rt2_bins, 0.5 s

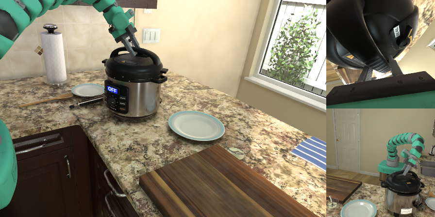R 684 208 311, 42 -37 -83, 86 46 22, 42. Camera 168 -723 576, 54 71 -46, 82 -56 9

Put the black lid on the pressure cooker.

0 128 127 129 129 128 104 255
